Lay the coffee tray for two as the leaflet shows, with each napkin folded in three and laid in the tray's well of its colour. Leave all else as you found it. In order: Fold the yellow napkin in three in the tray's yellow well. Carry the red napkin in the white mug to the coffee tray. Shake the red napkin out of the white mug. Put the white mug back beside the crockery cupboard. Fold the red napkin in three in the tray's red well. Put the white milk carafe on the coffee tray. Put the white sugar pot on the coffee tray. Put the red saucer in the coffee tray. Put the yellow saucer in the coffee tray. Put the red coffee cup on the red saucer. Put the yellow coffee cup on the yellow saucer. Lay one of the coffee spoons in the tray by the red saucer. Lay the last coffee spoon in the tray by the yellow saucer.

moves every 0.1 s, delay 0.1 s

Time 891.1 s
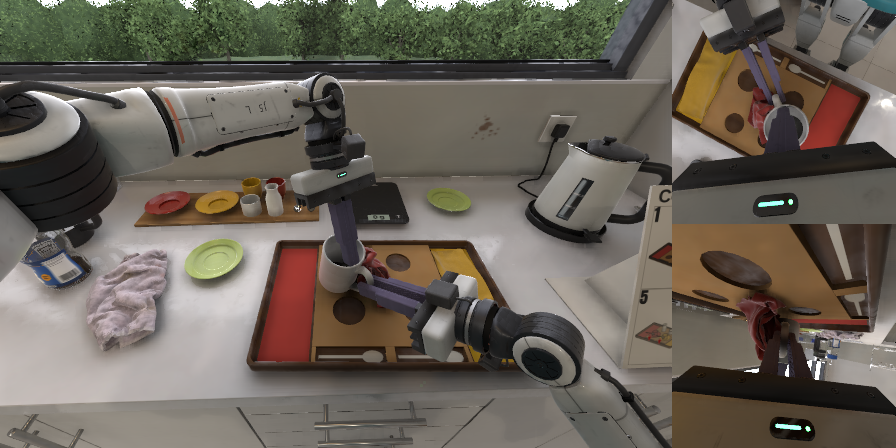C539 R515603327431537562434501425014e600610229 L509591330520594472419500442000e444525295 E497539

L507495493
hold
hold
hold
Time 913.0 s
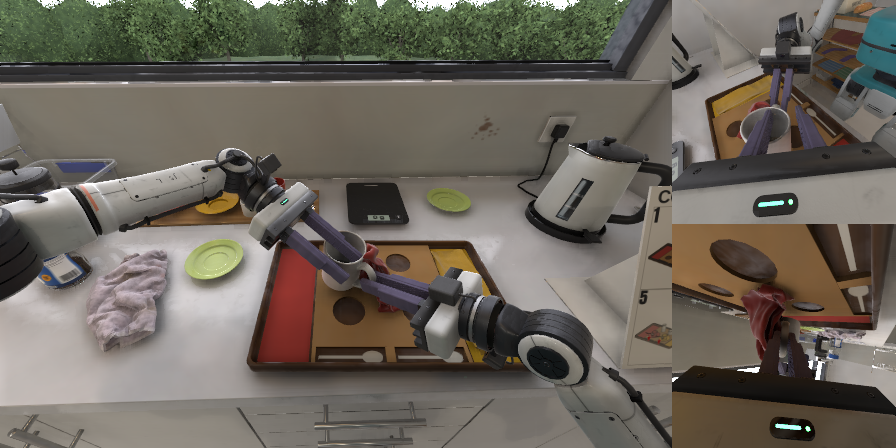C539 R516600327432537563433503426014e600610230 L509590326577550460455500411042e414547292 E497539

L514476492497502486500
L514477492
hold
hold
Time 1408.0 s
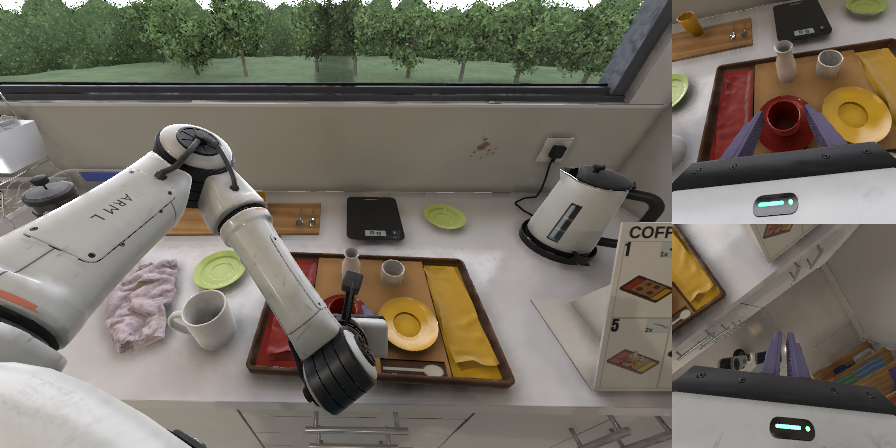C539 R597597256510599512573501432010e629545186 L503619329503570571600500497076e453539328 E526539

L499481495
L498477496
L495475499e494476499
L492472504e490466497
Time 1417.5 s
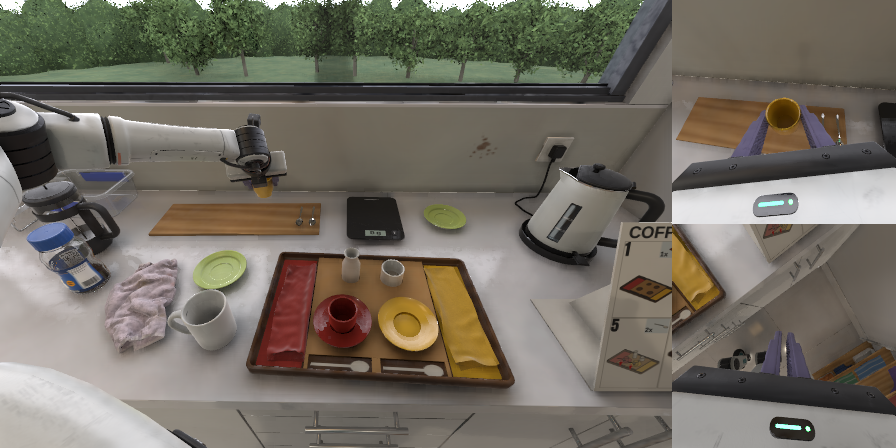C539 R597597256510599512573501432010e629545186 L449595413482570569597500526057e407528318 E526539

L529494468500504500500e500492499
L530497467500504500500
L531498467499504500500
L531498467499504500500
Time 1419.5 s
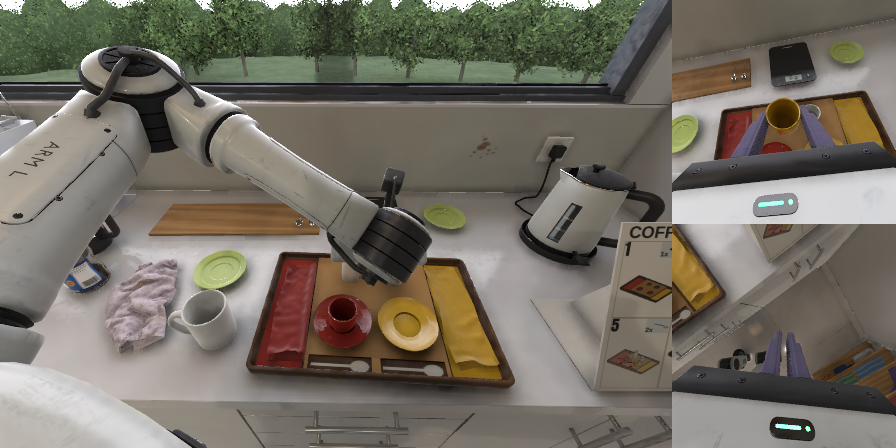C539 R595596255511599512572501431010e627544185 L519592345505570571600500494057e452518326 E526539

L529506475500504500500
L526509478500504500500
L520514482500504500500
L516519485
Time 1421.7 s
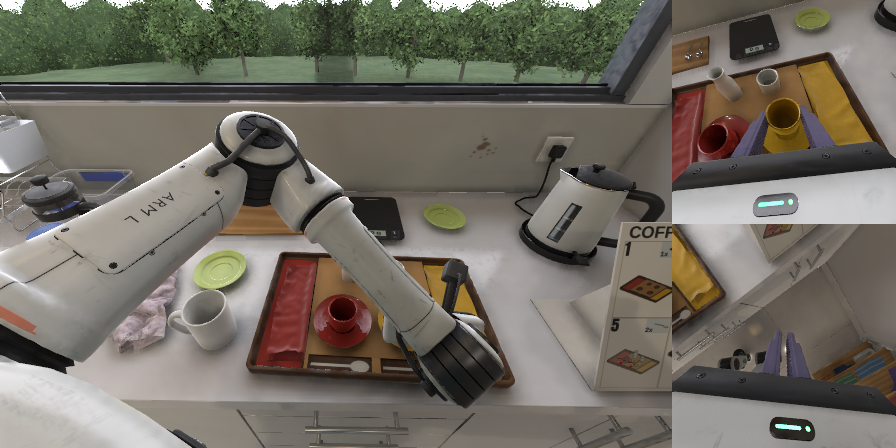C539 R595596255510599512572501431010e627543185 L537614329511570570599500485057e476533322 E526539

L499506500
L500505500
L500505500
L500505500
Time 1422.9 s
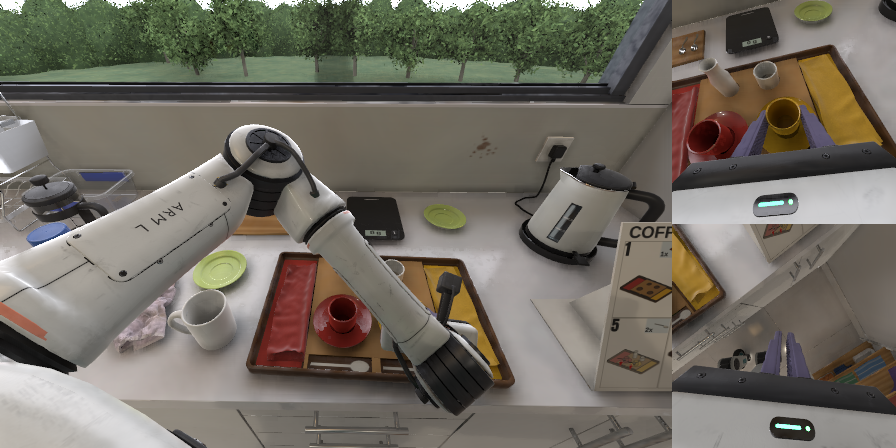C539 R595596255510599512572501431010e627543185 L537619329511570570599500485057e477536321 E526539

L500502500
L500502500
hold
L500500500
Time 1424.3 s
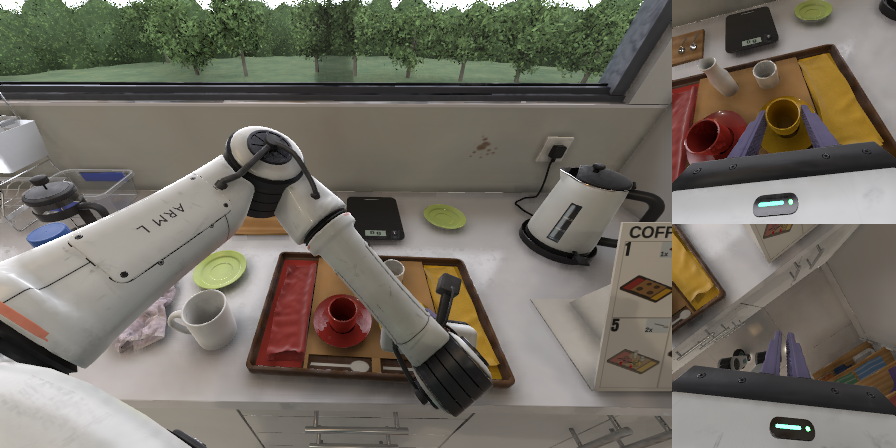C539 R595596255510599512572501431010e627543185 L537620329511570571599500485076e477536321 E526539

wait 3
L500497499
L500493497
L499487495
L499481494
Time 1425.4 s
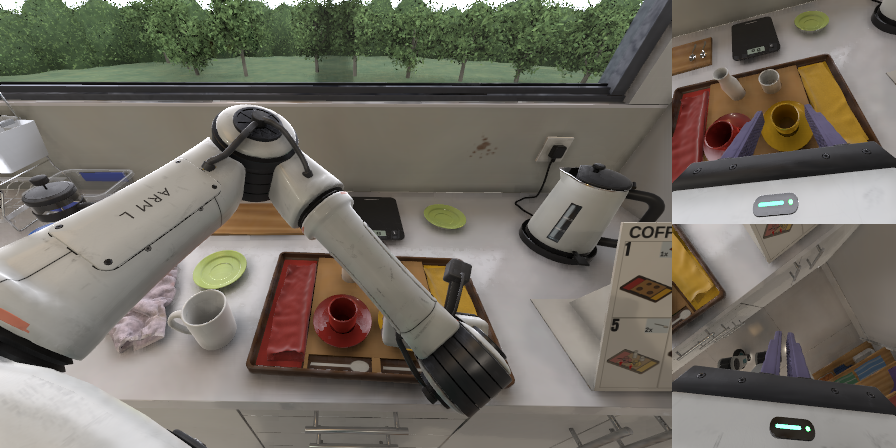C539 R595596255510599512572501431010e627543185 L536607327511570571599500485076e475527322 E526539

L493468509
L490469513500500500495
L485477521498499500500
L480487529496498501495
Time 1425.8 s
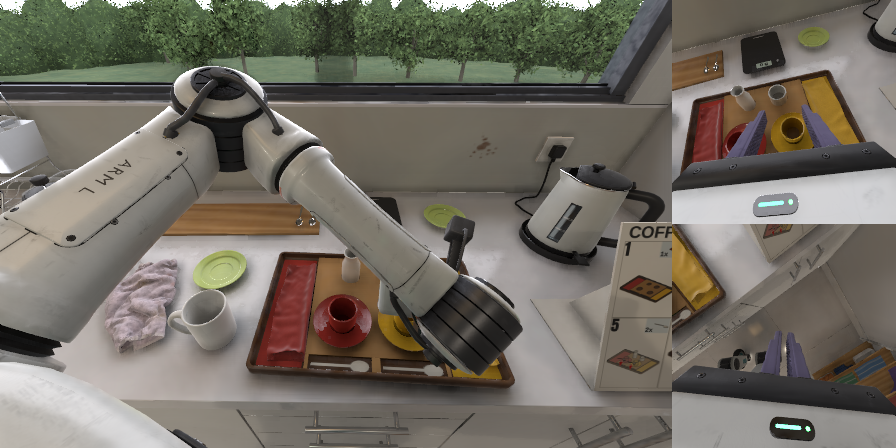C539 R595596255510599512572501431010e627543185 L532593331511570570599499485066e464519324 E526539

L476494534495498501500
L474498538495497501495
L473501540494497501500
L473500540494497500495
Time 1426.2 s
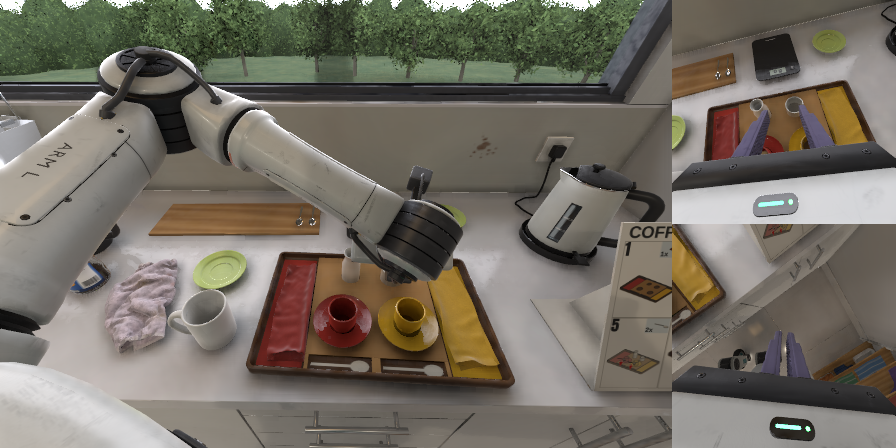C539 R595596255510599512572501431010e627543185 L521591347507576565599500489056e446518327 E526539

L473499539494497500500
L472499539494497501495
L472499539495497501500
L472500539495498501495
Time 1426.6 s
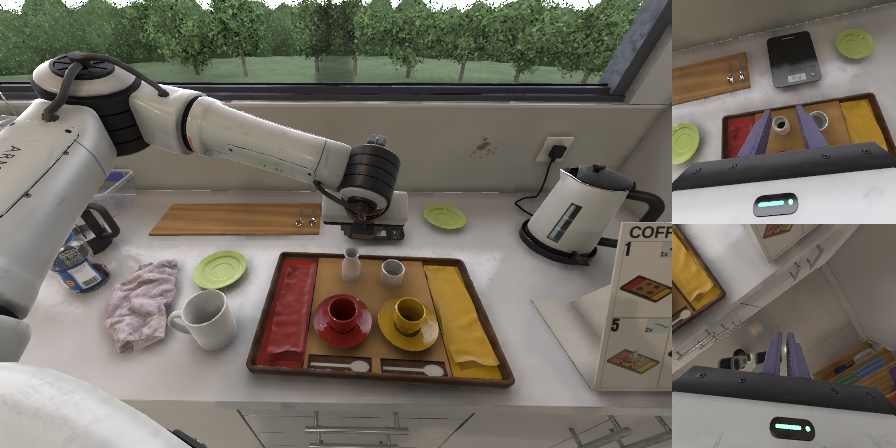C539 R595596255510599512572501431010e627543185 L509591365504582557600500493046e431520327 E526539

L472503538495498501500
L472507536495497500495
L472510534496497500500
L471512533497498500495
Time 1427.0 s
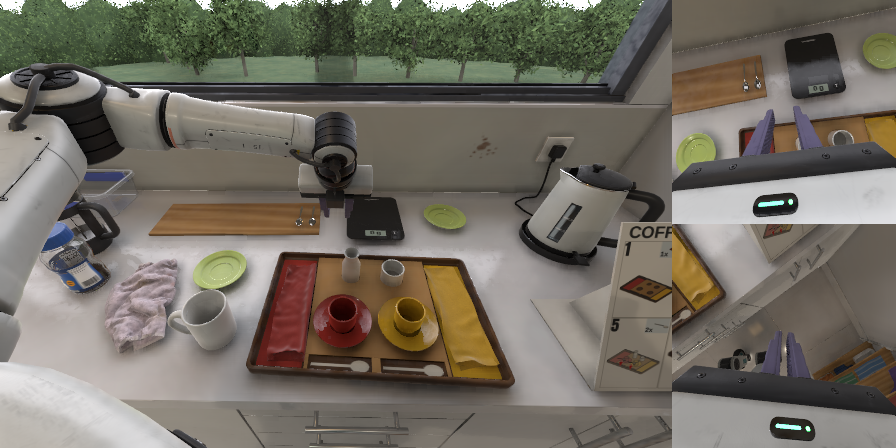C539 R595596255510599512572501431010e627543185 L497593381501586550600500497036e424523326 E526539

L471513532497498500500
L472514532497498500495
L473514533497498500500
L473515532497498500496
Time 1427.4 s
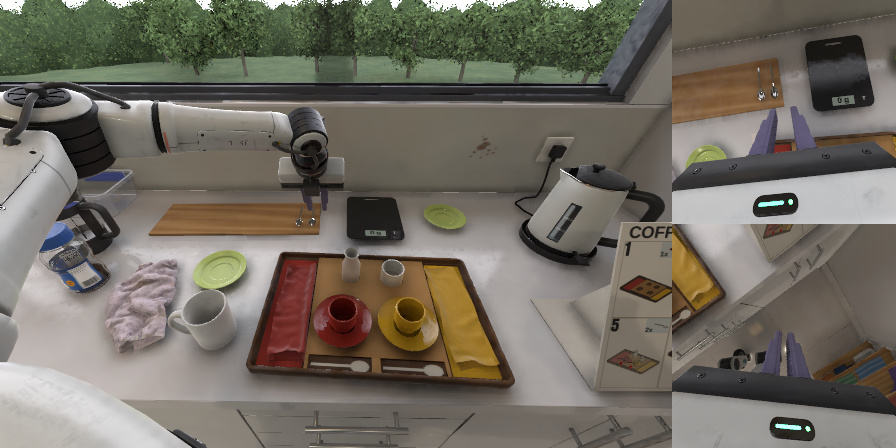C539 R595596255510599512572501431010e627543185 L484599395500589546600500500026e420528326 E526539

L474515530496497500500
L477516529497497500500
L483518525499499500500
L488520521500500500500
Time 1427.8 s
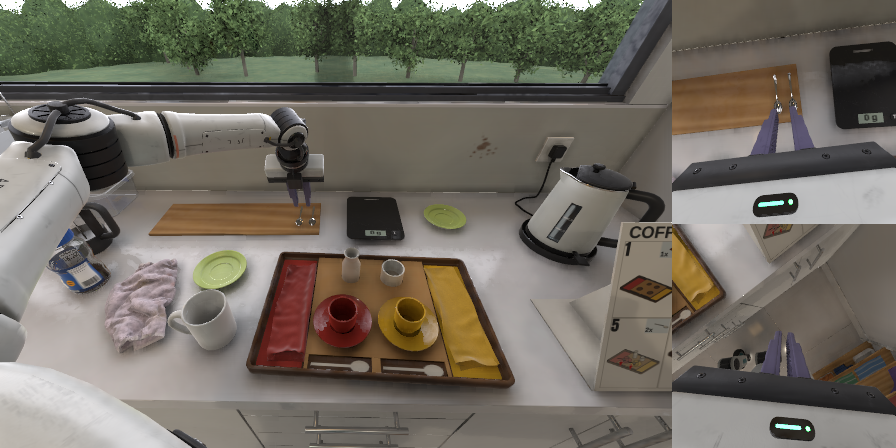C539 R595596255511599512572501431010e627543185 L474606409498591541600500504022e423533327 E526539

L492520517
L495520514
L497515510
L499509507
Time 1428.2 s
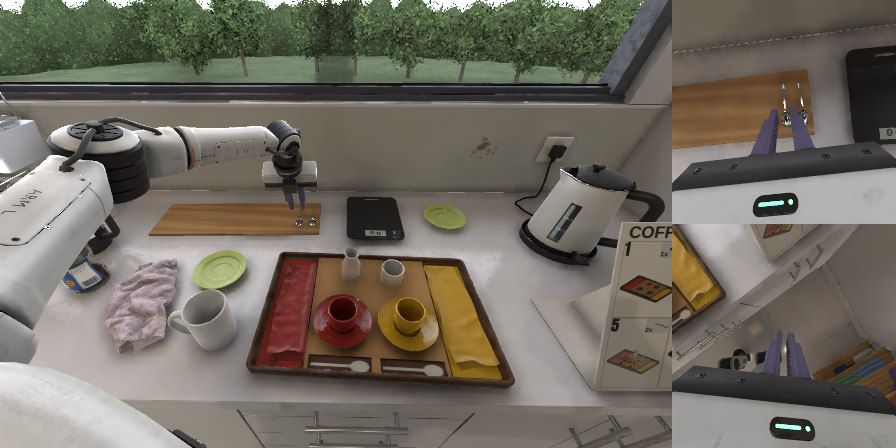C539 R595596255511599512572501431010e627543185 L470615416498591540600500504022e428538328 E526539

hold
L500501501
hold
hold
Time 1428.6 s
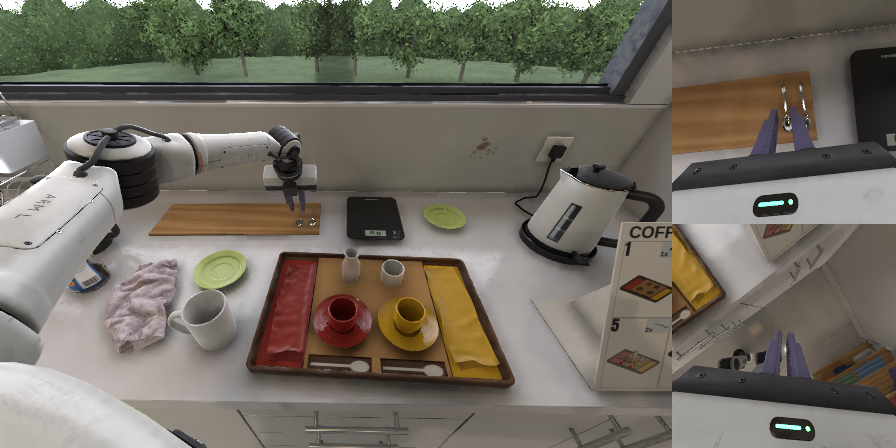C539 R595596255510599512572501431010e627543185 L470617417499591541600500503022e429539328 E526539

L500501500500500500503
L500502500
L500503501
L500504502
L501505502500500500495
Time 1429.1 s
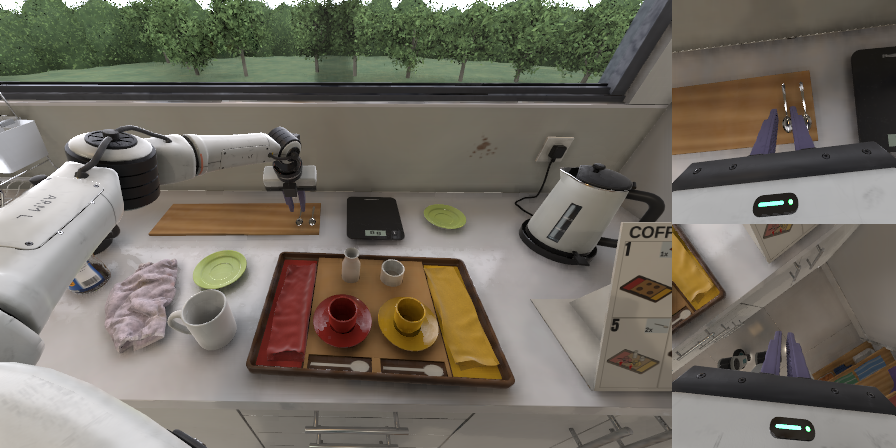C539 R595596255510599512572501431010e627543185 L470618417498591541600500504025e429540329 E526539

L501505503
L501505503
L500505503500501500505
L500505502
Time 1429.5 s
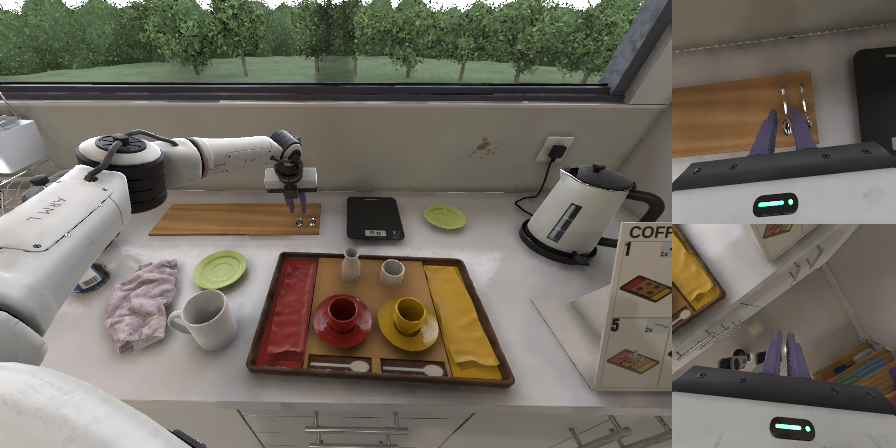C539 R595596255510599512572501431010e627543185 L470620418499591541600500503020e431541329 E526539

L500505502
L501505502
L500505503
L500505503
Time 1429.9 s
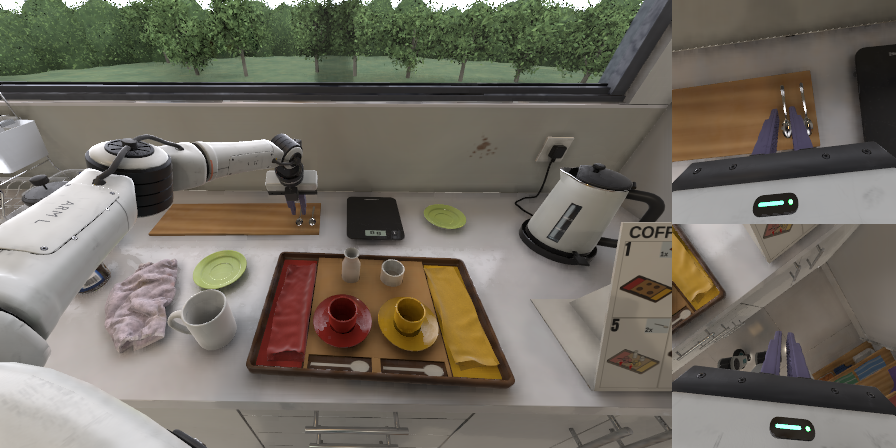C539 R595596255510599512572501431010e627543185 L470622419499591541600500503020e433543329 E526539

L500505503
L501505503
L501505503
L500504502
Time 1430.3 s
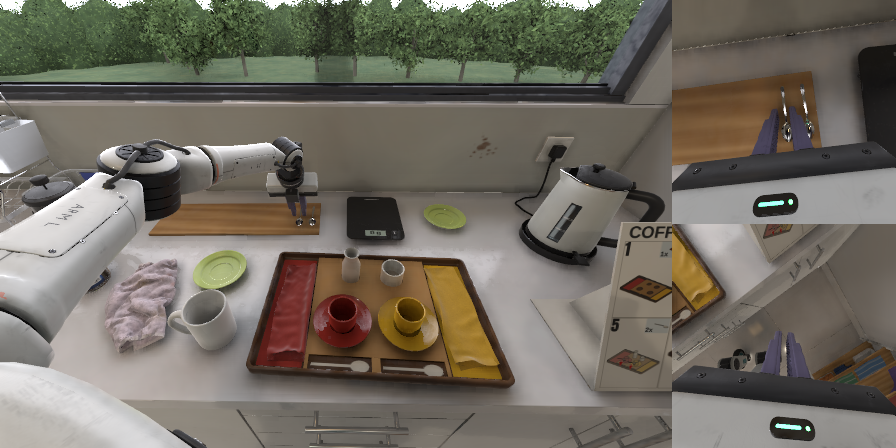C539 R595596255510599512572501431010e627543185 L471625421499591541600500502020e435545329 E526539

L500504502
L501503502500501500500
hold
hold
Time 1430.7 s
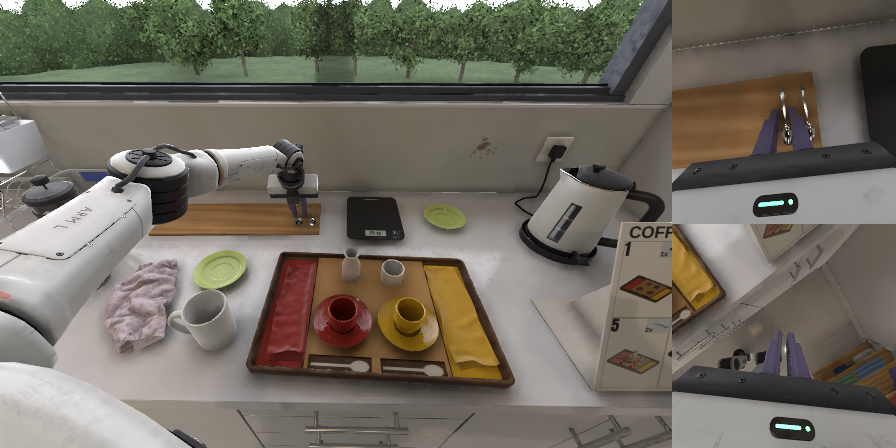C539 R595596255510599512572501431010e627543185 L471626422499591541600500502020e437546329 E526539

L499500500500500500494
hold
hold
hold
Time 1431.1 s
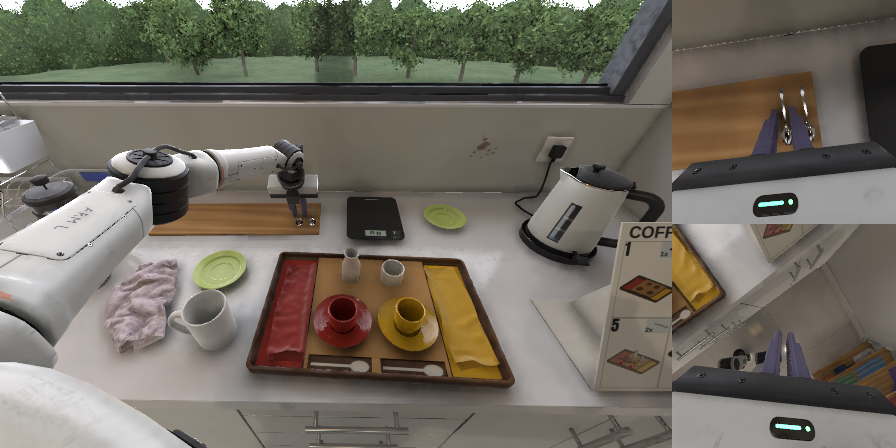C539 R595596255510599512572501431010e627543185 L471626422499591541600500502014e436546329 E526539

L500500500500499500496
hold
L500500500500500500497
hold
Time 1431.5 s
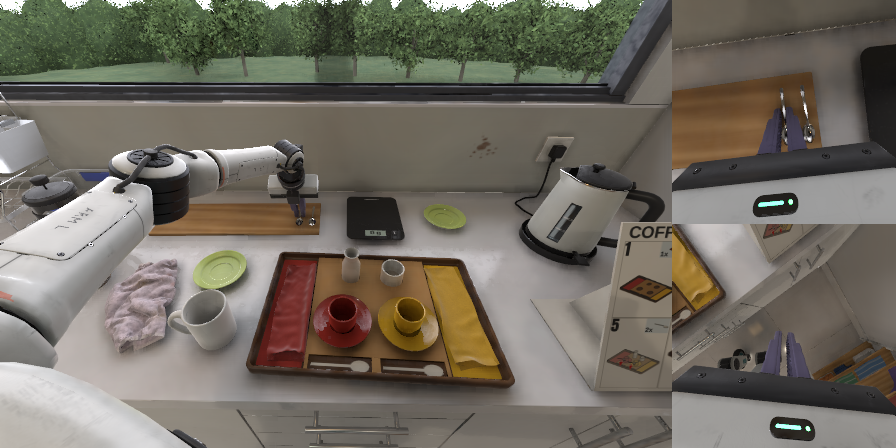C539 R595596255510599512572501431010e627543185 L471626422499591541600500502004e437546329 E526539

L500500500500500500497
hold
hold
L500500500500500500504
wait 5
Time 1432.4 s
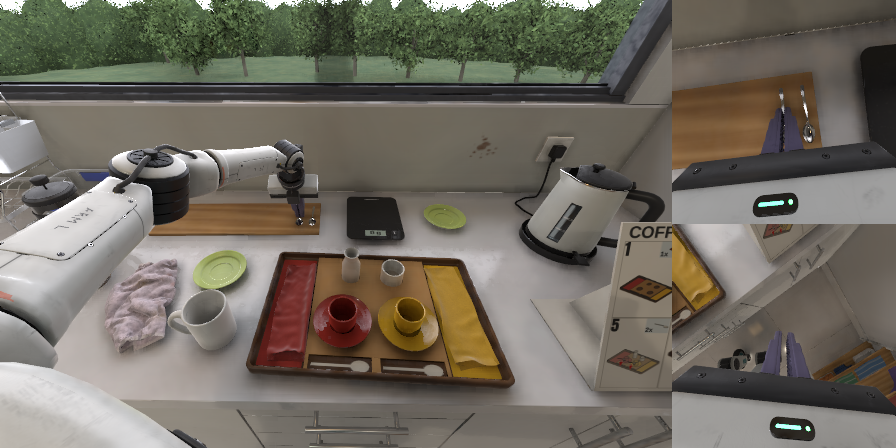C539 R595596255510599512572501431010e627543185 L471626422499591541600500502003e437546329 E526539

L500496499
L500492499
L500486499
L501482497
L501478494
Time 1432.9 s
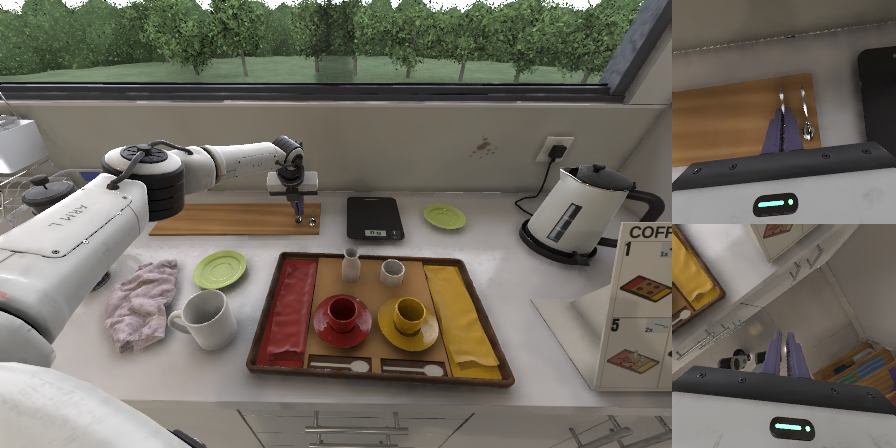C539 R595596255510599512572501431010e627543185 L471622421499591541600500502003e434542329 E526539

Re500501500 L500477490500498500500e488481499
L501474485500496500500
L502472479499494500500
L502473476499492500500
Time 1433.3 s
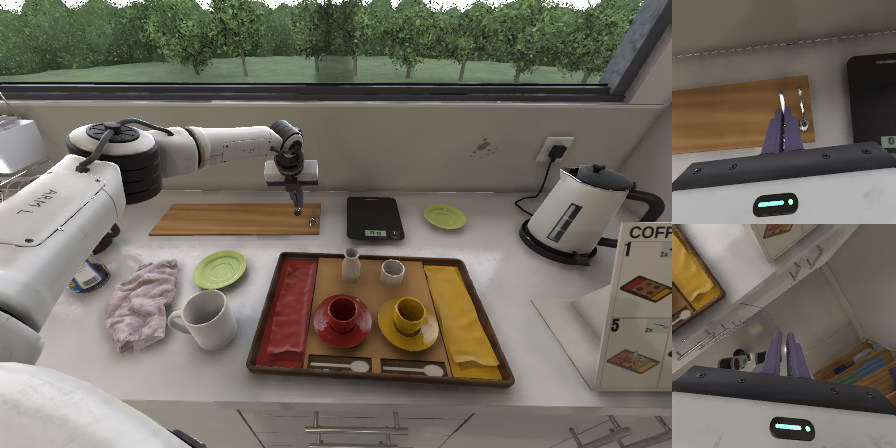C539 R597597256510599512573501432010e629545186 L470612415497591541600500508003e428535327 E526539

L503475473499492500500
L504479469499490500500
L504484466499487501500
L505489463499485501500
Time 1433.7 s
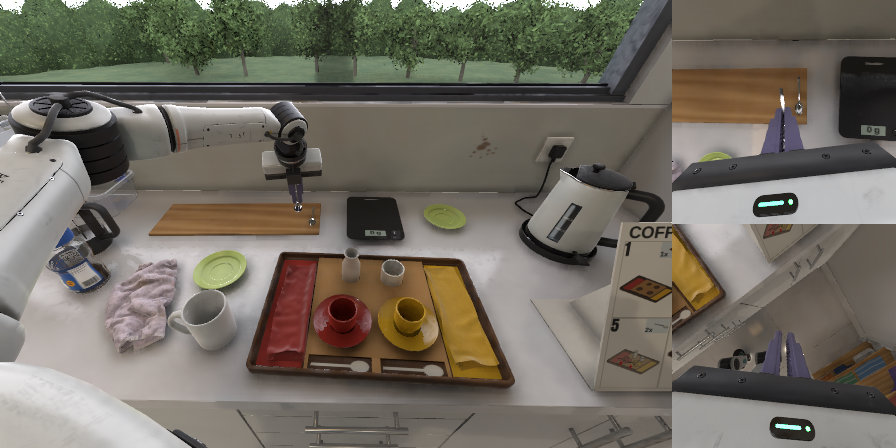C539 R597597256510599512573501432010e629545186 L472602402491591540598500522003e422528325 E526539

L506494461500483500500
L506497459500482500500
L506497458499483500500
L507496458499483500500
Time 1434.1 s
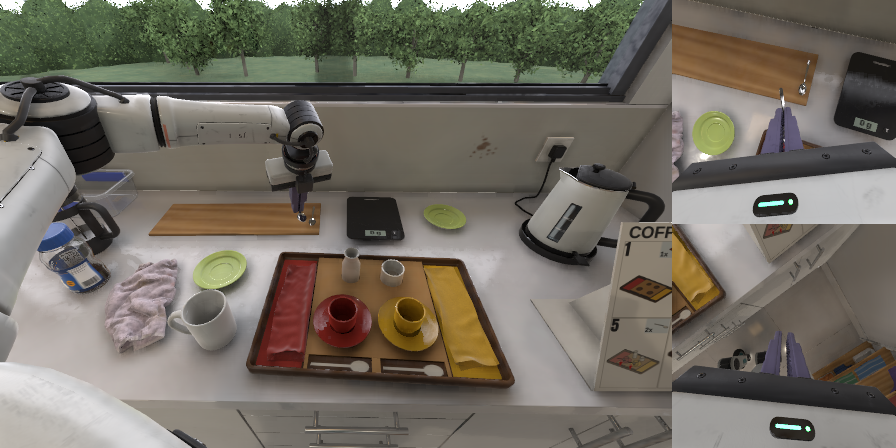C539 R597597256510599512573501432010e629545186 L474599385481591537589500546003e422525324 E526539

L507496458499483500500
L508496457499483500500e511492501
L508497456499483500500
L509497457499483500500
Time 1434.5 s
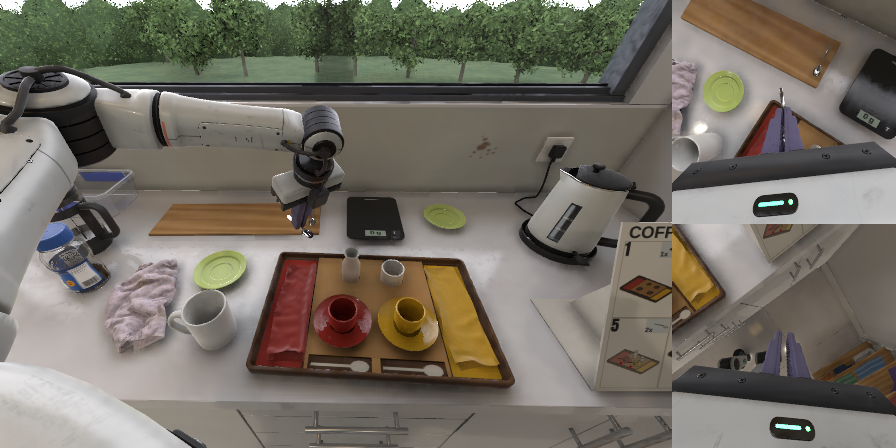C539 R597597256510599512573501432010e629545186 L477597366473591531575500567003e425522324 E526539

L510499458499483500500
L511501458499484500500
L512503458499485500500
L514504458499485500500
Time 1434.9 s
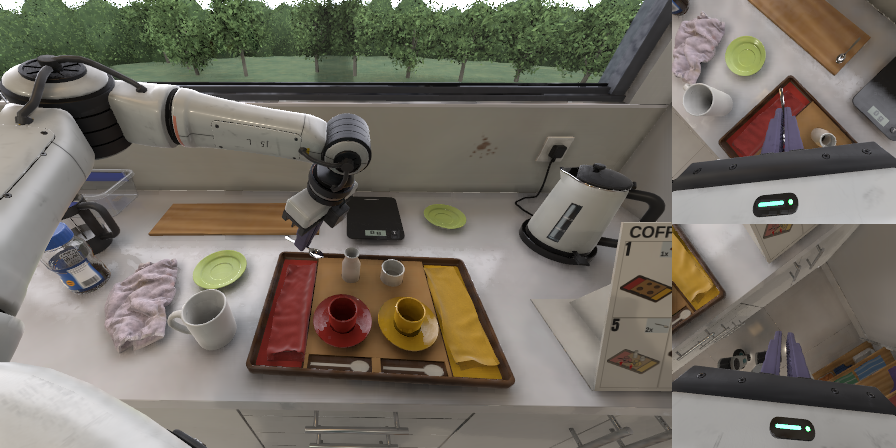C539 R595595255510599512572501431010e627544185 L482595348467591524557500582003e432520327 E526539

L514505458499484500500
L514506458499484500500
L514506458499485500500e524499501
L514505459500485500500
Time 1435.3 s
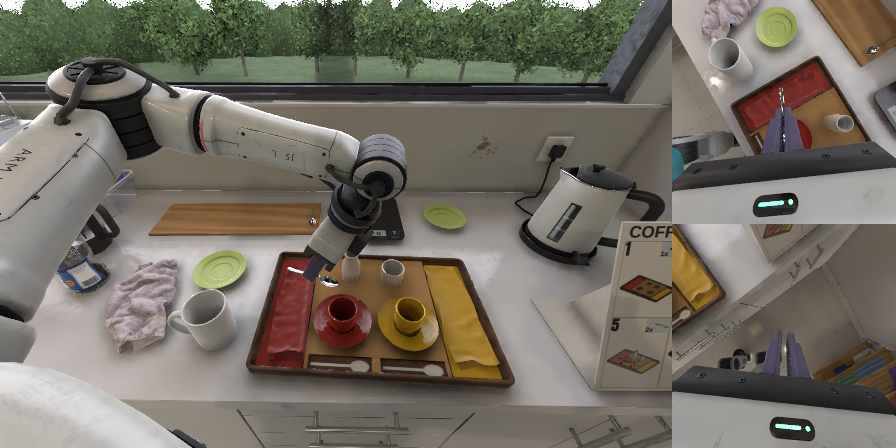C539 R595595255511599512572501431010e627544185 L487598330462591515537500593003e442520328 E526539

L514505461500485500500
L513508466499486500500
L511512472499488500500
L509516481500492499500
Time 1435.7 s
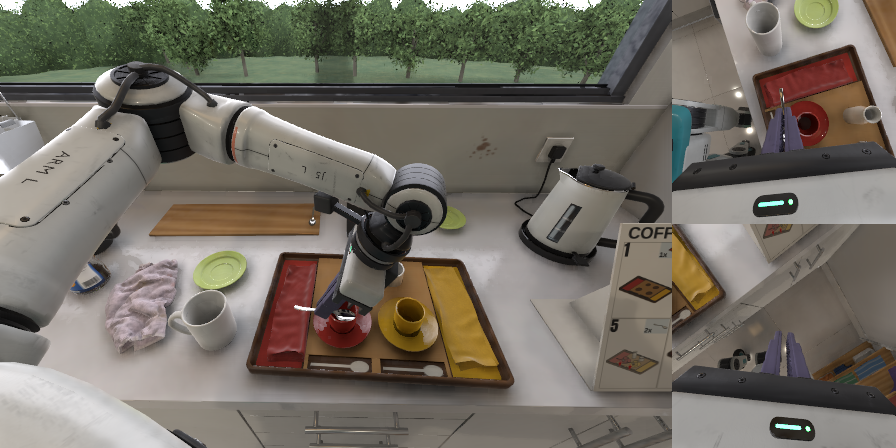C539 R597597256510599512573501432010e629545186 L494603313459591506514500599003e452524326 E526539

L507519488500495499500
L506522493500497500500
L505524495500497500500
L505523496500497499500
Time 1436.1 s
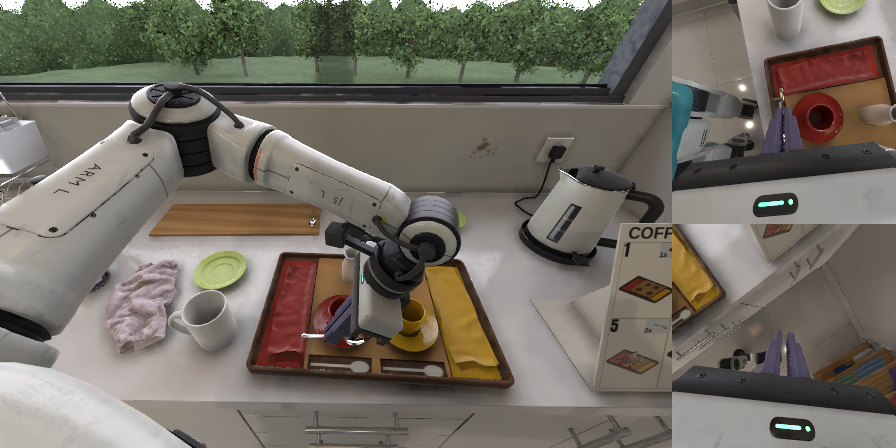C539 R597597256510599512573501432010e629545186 L497611308459591502507500600003e457530327 E526539

L504521497500498499500
L503516498500499500500
L502510499500499500500
L501505499
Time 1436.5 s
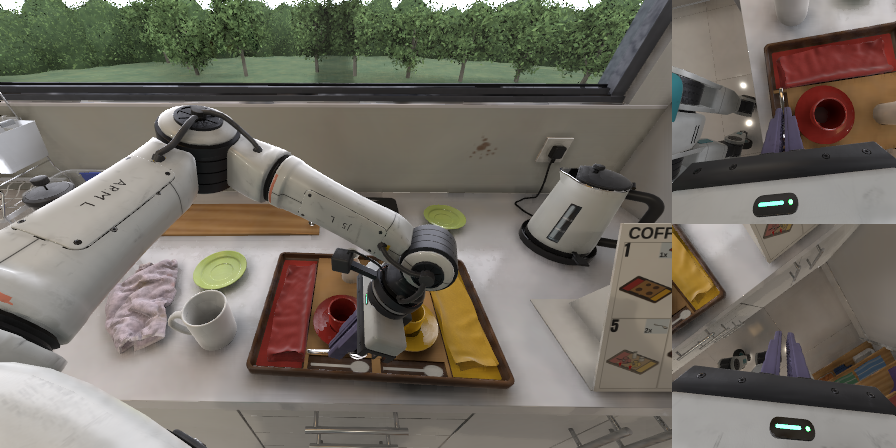C539 R597597256510599512573501432010e629545186 L499619306459591501504501600003e459534327 E526539

hold
hold
hold
L500502500
L500506499
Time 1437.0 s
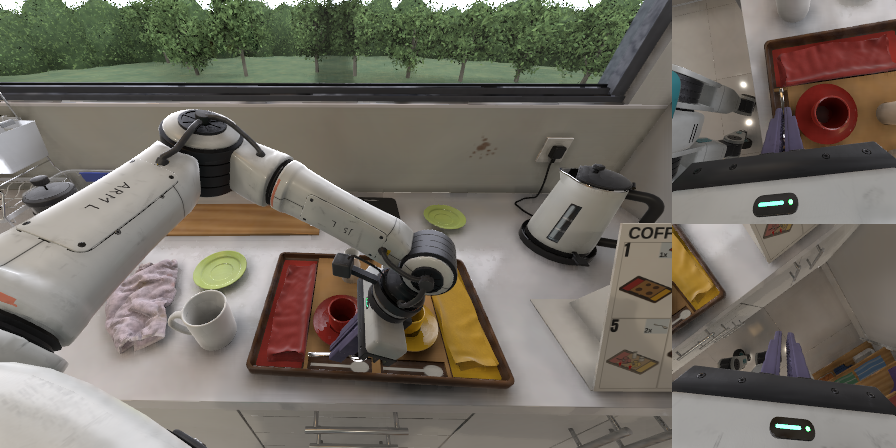C539 R597597256510599512573501432010e629545186 L499620306459591501503500600003e459534327 E526539

L501508499
L501507499
L500504499
hold
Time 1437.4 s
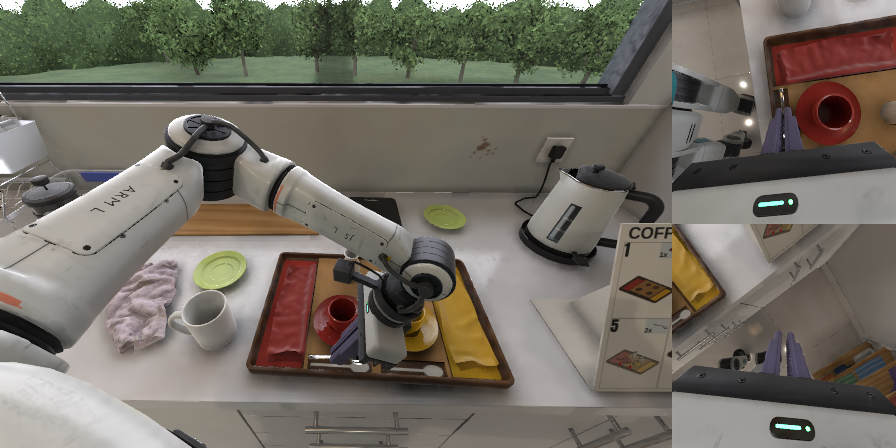C539 R597597256510599512573501432010e629545186 L499623306459591501503500600003e460536327 E526539

hold
hold
L501502500
L501504500
L500504499
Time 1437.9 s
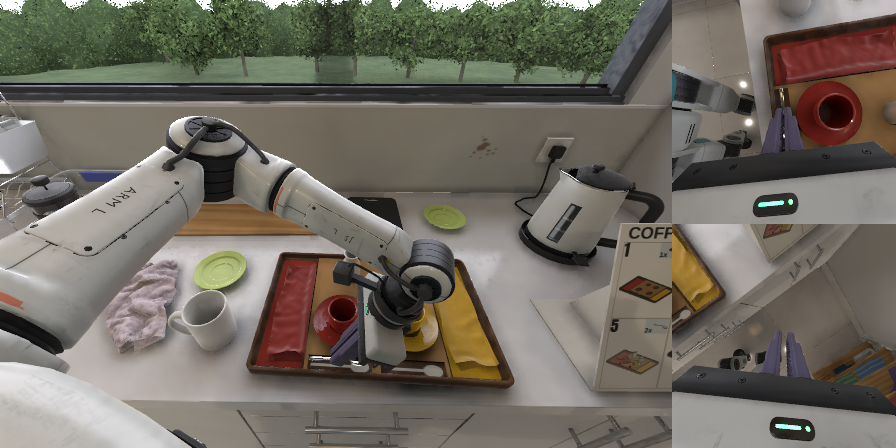C539 R597597256510599512573501432010e629545186 L499624306459591501503501600003e460537327 E526539

L500504499
L501504499
L501504500
hold
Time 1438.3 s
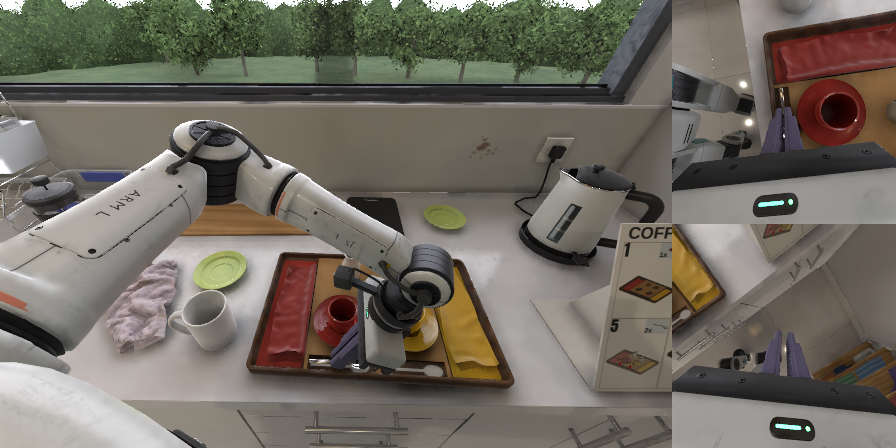C539 R597597256510599512573501432010e629545186 L499626305459591501503500600003e461538326 E526539

L500502500
L500502500
L500502500
L500502500
